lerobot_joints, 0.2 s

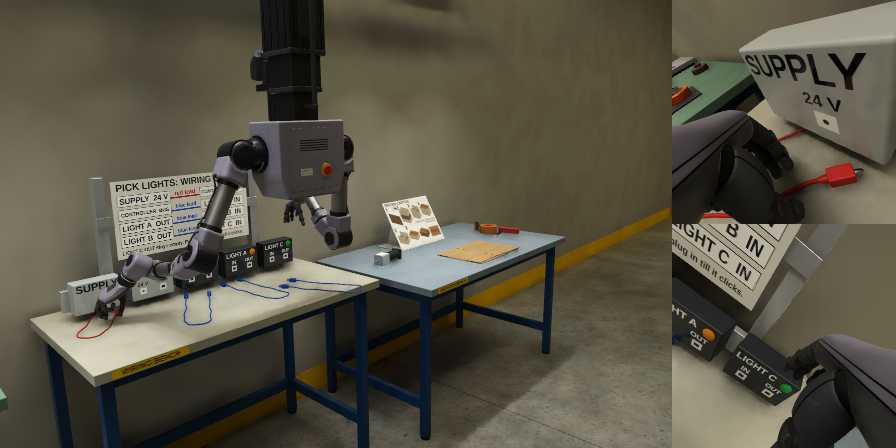R joints -3 0 141 0 -101 0, 384 -271 245, 0 0 -100, 100 0 0, 96, tips 15 -12 123, 26 105 124, 5 106 125, -16 106 122, -40 102 103. L joints -7 28 84 -6 -54 81, 426 537 26, 19 -9 -98, -41 -91 0, 31, tips 15 -24 124, 23 -70 125, 5 -70 125, -11 -40 65, -27 -37 59. Torso joints 605. Base. Camera -1439 1149 677, 72 -66 -19, -68 -73 -3
{"right_j1.pos": -3.4, "right_j2.pos": 0.0, "right_j3.pos": 141.1, "right_j4.pos": 0.1, "right_j5.pos": -100.8, "right_j6.pos": 0.0, "right_grip.pos": 100, "right_thumb_x.pos": 15.0, "right_thumb_y.pos": -12.1, "right_thumb_z.pos": 123.0, "right_index_x.pos": 25.9, "right_index_y.pos": 105.5, "right_index_z.pos": 124.4, "right_middle_x.pos": 5.0, "right_middle_y.pos": 106.4, "right_middle_z.pos": 125.3, "right_ring_x.pos": -16.1, "right_ring_y.pos": 106.2, "right_ring_z.pos": 121.7, "right_little_x.pos": -39.7, "right_little_y.pos": 102.0, "right_little_z.pos": 103.2, "left_j1.pos": -7.1, "left_j2.pos": 27.9, "left_j3.pos": 83.9, "left_j4.pos": -5.9, "left_j5.pos": -54.1, "left_j6.pos": 81.4, "left_grip.pos": 33, "left_thumb_x.pos": 14.9, "left_thumb_y.pos": -24.0, "left_thumb_z.pos": 124.2, "left_index_x.pos": 22.6, "left_index_y.pos": -70.4, "left_index_z.pos": 125.3, "left_middle_x.pos": 5.0, "left_middle_y.pos": -70.5, "left_middle_z.pos": 125.1, "left_ring_x.pos": -11.3, "left_ring_y.pos": -39.8, "left_ring_z.pos": 65.1, "left_little_x.pos": -26.9, "left_little_y.pos": -37.1, "left_little_z.pos": 59.1, "t1.pos": 604.6, "forward.pos": 0.0, "left.pos": 0.0, "turn_left.pos": 0.0}

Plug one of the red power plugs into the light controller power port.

{"right_j1.pos": -3.4, "right_j2.pos": 0.2, "right_j3.pos": 141.2, "right_j4.pos": 0.2, "right_j5.pos": -100.8, "right_j6.pos": 0.1, "right_grip.pos": 100, "right_thumb_x.pos": 15.0, "right_thumb_y.pos": -12.0, "right_thumb_z.pos": 123.1, "right_index_x.pos": 25.9, "right_index_y.pos": 105.4, "right_index_z.pos": 124.4, "right_middle_x.pos": 5.0, "right_middle_y.pos": 106.3, "right_middle_z.pos": 125.3, "right_ring_x.pos": -16.1, "right_ring_y.pos": 106.2, "right_ring_z.pos": 121.8, "right_little_x.pos": -39.7, "right_little_y.pos": 102.0, "right_little_z.pos": 103.2, "left_j1.pos": -8.9, "left_j2.pos": 28.9, "left_j3.pos": 89.4, "left_j4.pos": -5.5, "left_j5.pos": -57.8, "left_j6.pos": 84.2, "left_grip.pos": 35, "left_thumb_x.pos": 14.9, "left_thumb_y.pos": -22.5, "left_thumb_z.pos": 124.1, "left_index_x.pos": 22.9, "left_index_y.pos": -70.6, "left_index_z.pos": 124.9, "left_middle_x.pos": 5.0, "left_middle_y.pos": -71.3, "left_middle_z.pos": 124.9, "left_ring_x.pos": -11.5, "left_ring_y.pos": -39.8, "left_ring_z.pos": 65.4, "left_little_x.pos": -27.1, "left_little_y.pos": -37.5, "left_little_z.pos": 59.6, "t1.pos": 604.7, "forward.pos": -0.1, "left.pos": 0.0, "turn_left.pos": 0.0}
